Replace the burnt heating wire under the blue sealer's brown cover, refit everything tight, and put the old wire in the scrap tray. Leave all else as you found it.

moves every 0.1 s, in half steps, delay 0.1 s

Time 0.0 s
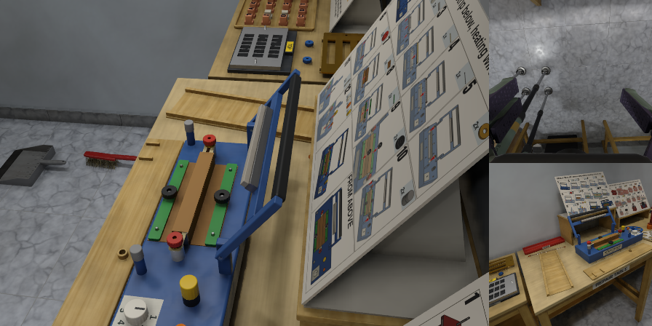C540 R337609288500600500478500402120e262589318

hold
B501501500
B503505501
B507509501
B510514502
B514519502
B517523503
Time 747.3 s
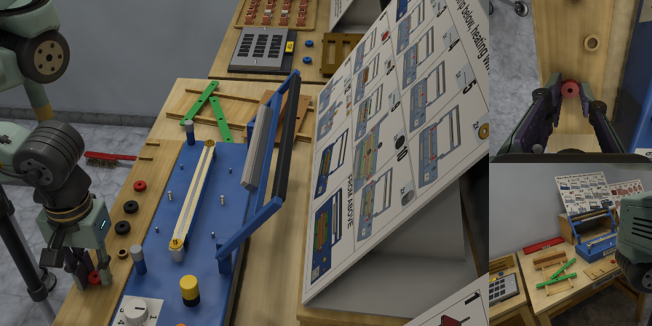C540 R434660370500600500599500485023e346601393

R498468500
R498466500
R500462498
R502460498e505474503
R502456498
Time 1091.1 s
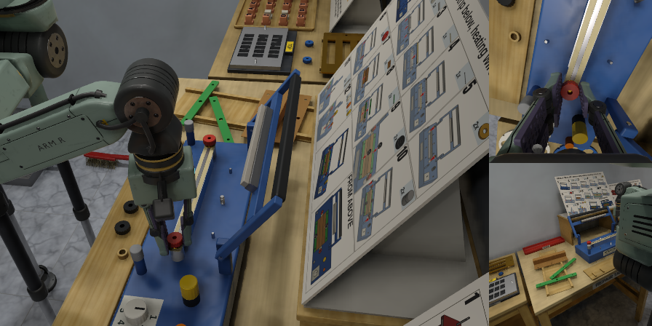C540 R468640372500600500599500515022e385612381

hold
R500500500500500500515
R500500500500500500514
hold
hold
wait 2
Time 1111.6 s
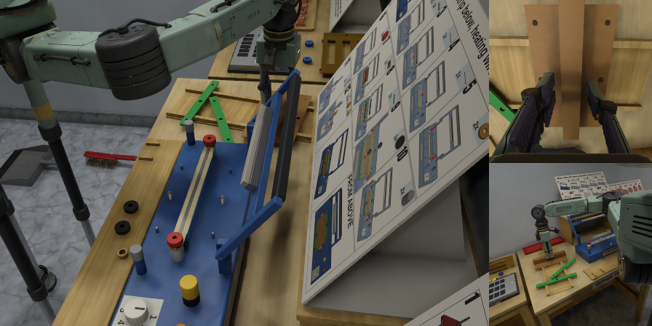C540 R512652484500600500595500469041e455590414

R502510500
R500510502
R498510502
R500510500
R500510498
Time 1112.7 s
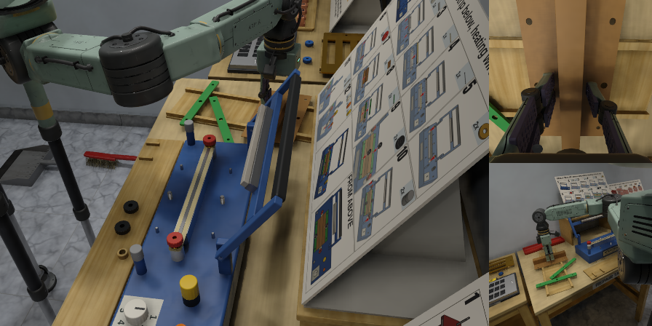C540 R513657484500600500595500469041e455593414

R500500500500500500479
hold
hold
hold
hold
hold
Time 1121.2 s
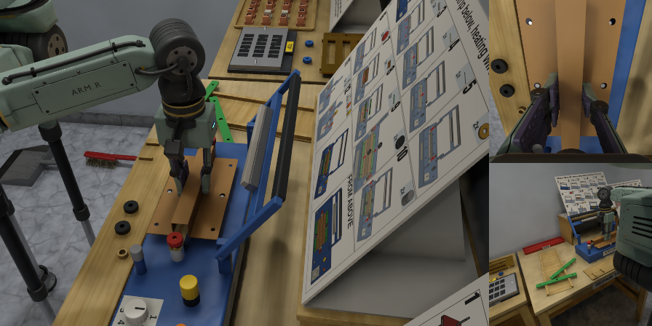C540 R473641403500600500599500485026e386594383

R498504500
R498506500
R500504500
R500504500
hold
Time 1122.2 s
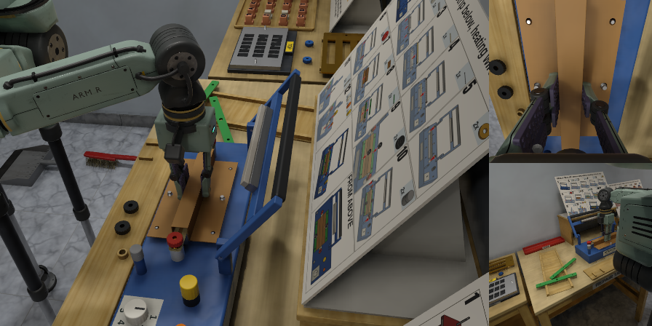C540 R473643403500600500599500485026e386596383

R500506500
hold
R500504500
R500504498
R500506498
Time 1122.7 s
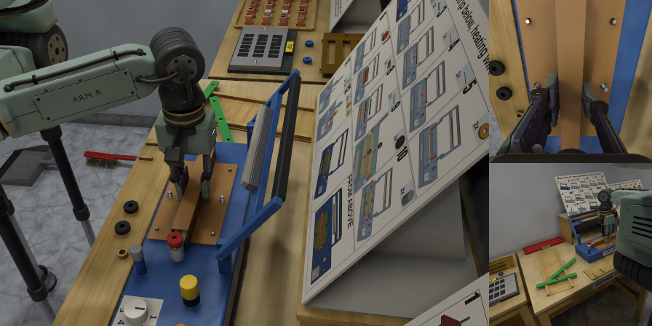C540 R473645403500600500599500485026e386596383

R500504500
R500504502
R500504502e498494500
R500506500
R500500500
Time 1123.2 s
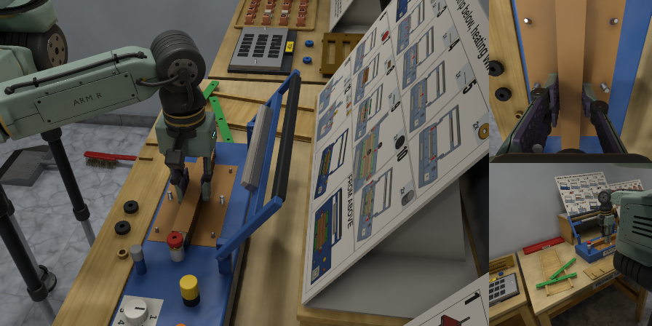C540 R473645403500600500599500485026e386596383

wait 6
R500502500
R500504500
hold
R500506500
R500508500
R500510500
hold
R500512500
hold
hold
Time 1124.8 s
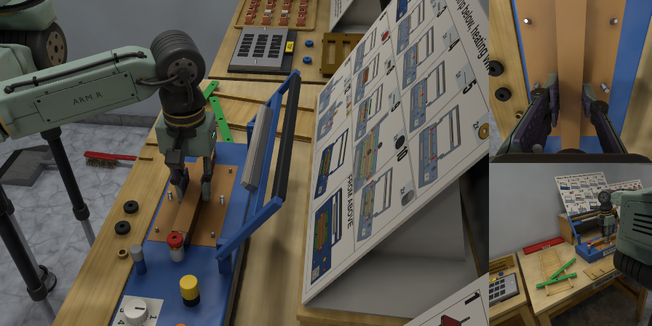C540 R473645403500600500599500485026e386596383

hold
R500508500
R502506500500500500515
R502504500500500500510
hold
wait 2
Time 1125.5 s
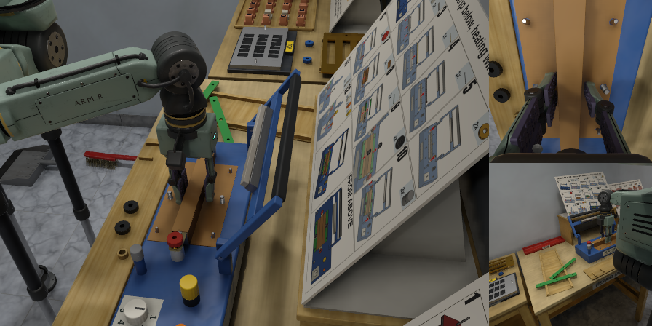C540 R473646403500600500599500485036e386597383

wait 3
R500484502
R500466502
R500456502
R502454502e503472505
R503454513
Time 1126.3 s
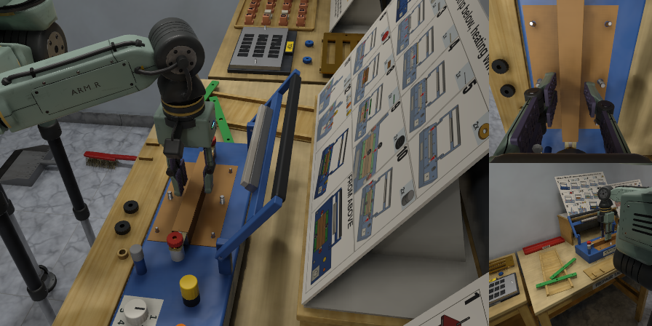C540 R473640403500600500599500485036e386594383

R505458526500500500494
R506470546
R507484563e525480506
R509496570500498500500
R510500568500496500500
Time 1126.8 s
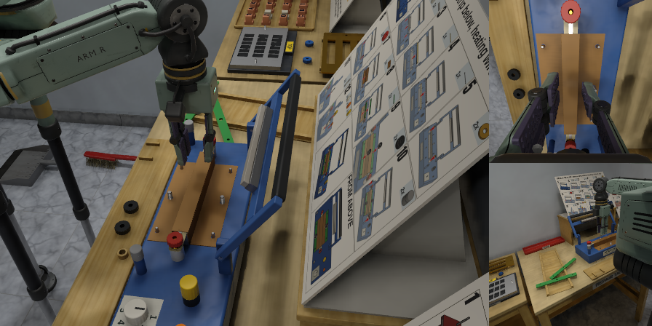C540 R474630413500600500599500485030e390587384

R511500572500490500500e537486508
R512498574500486500500
R511498578502484500500
R511498578502486500500e549488511
R511498580502484500500
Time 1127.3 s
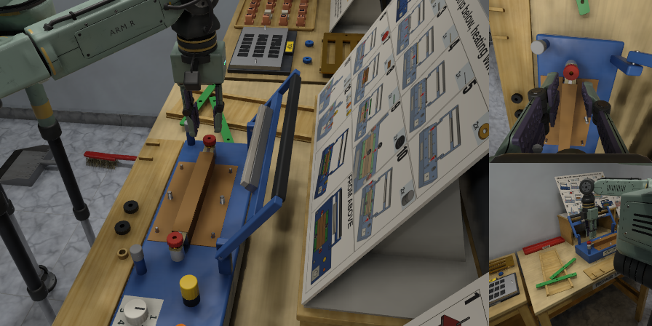C540 R477630433500600499600500494030e402584387

R509500578500484500500
R509504580500484500500e555488520
R509506580502486500500
R509510578502486500500e556492525
R509516572502486498500
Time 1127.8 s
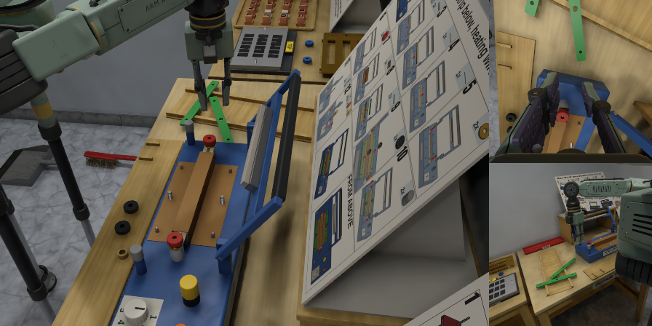C540 R480631455500600499600500509030e417581392

R505526561500486498500
R503538552500486500500e542508515
R502548535
R502552519502496500500
R501550506
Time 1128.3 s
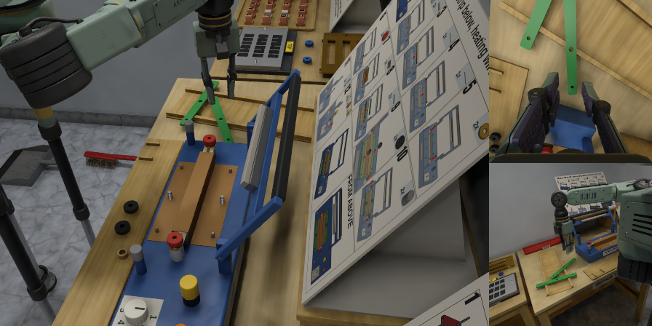C540 R481639471500600499598500520030e430582397

R500546500e503516495
R500542500
R500536500
R500522500
hold
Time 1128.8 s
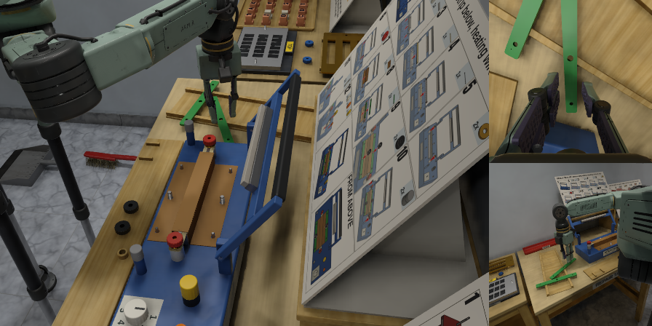C540 R482652472500600500598500522030e432588396

R500500500
R500500500
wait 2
R500502500
R500506500
R500510500500498500500
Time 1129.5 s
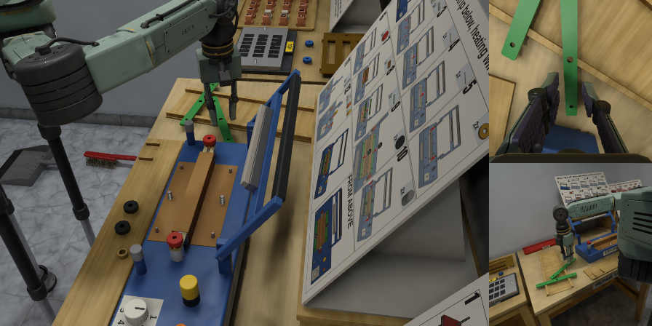C540 R482653472500600500598500521030e432588396

R500510498
R500510498500498500500
R500512498
R502512498500498500500
R502512498
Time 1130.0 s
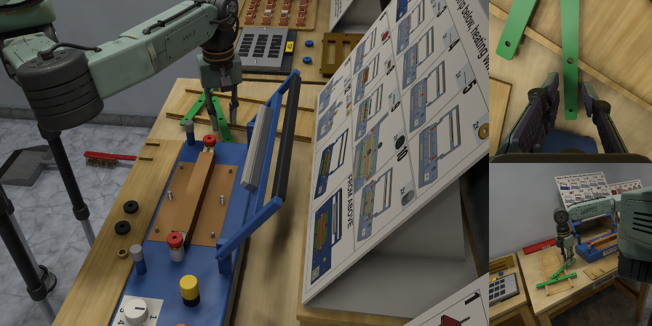C540 R482656471500600500597500523030e432590396

R500512498500498500500
R498512498
R498512498
R500512500e498498500
R500510500
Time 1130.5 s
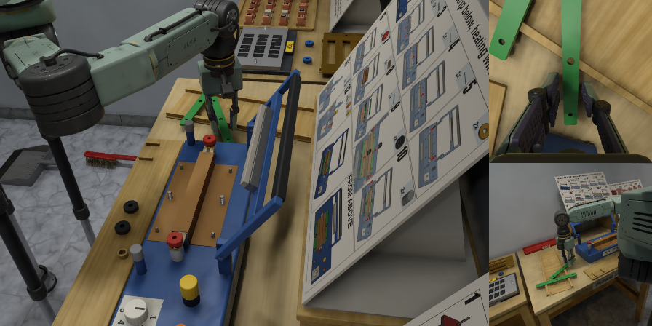C540 R482659471500600500597500524030e433592395

hold
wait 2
R500502500
hold
hold
R500498500500500500482
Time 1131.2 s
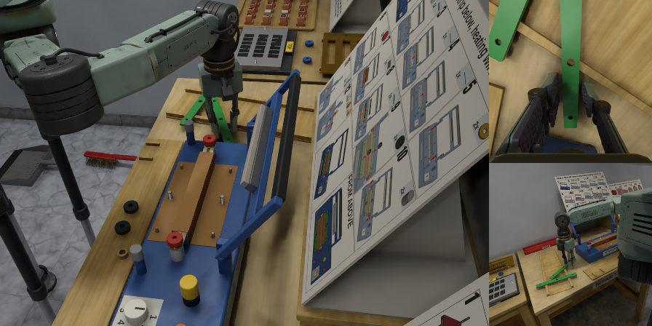C540 R482661471500600500597500524030e433592395

hold
R500500500
hold
hold
hold
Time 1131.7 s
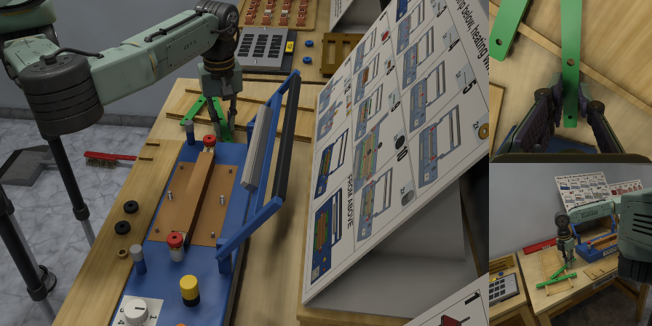C540 R482660471500600500597500524019e432592395

R500500500500500500492
hold
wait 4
R500496500
R500492500
R500488500
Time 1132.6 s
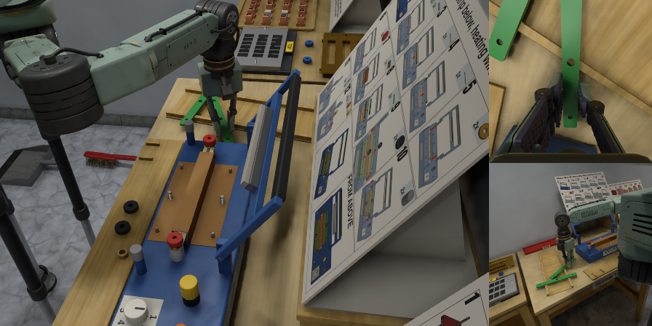C540 R482660471500600500597500524019e432592395

R500486500
R500484500
R502484500
R500484500
R500484500
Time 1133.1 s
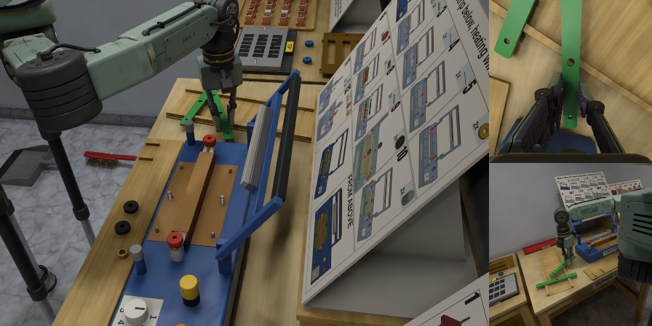C540 R482656471500600500597500524019e432590396

R500486500
R500488500
hold
hold
hold
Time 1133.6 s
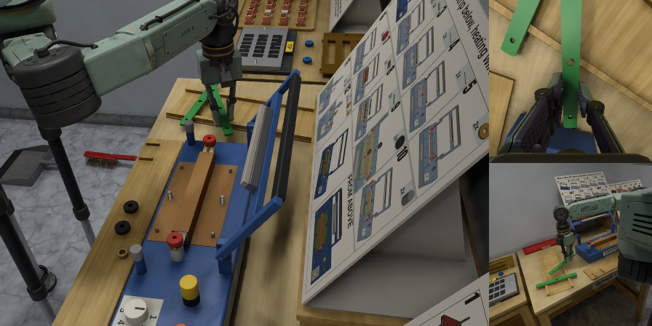C540 R482653471500600500597500524019e432589396

R500490500
R498478500
R500474500e495482503
R502474500
R502474500
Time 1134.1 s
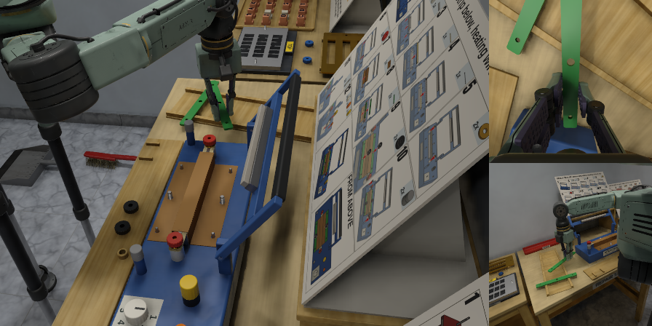C540 R482649471500600500597500524019e431587396

R502472500
R500468500500502500500
R498468500500504500500
R498466498500506500500
R501464494500508500500e491476504
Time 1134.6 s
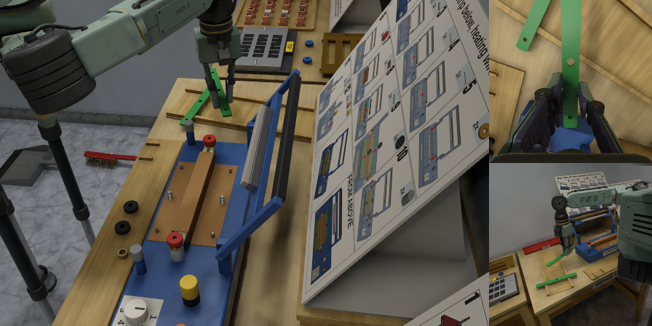C540 R482640471500600500598500522019e430584397

R502464490500510500500
R504464482500510500500
R505470477500510500500
R504476470500510500500
R502484464500512500500
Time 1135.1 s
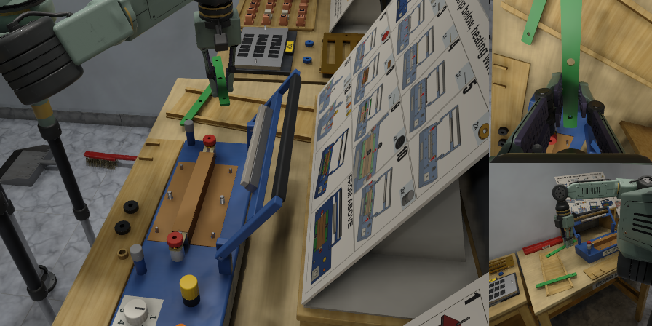C540 R483631466500600500599500513019e427579396

R501490457500512500500e472496490
R504496454500512500500
R506500454498512500500
R506502452498512500500
R505502450500512500500e472502490
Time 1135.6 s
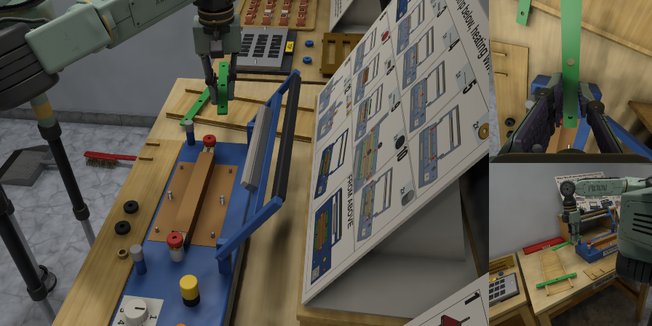C540 R484629454500600500600500502019e419579393

R504502452500512500500
R504500452498512500500
R504500454498512500500
R502500455500512500500
R502500453500510500500e475502492
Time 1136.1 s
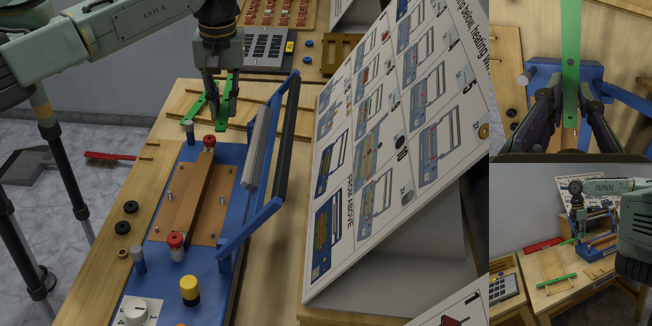C540 R485630441500600499600500490019e412581390

R502502453500508500500
R502504453
R504504454
R502502453e483504494
R500500453
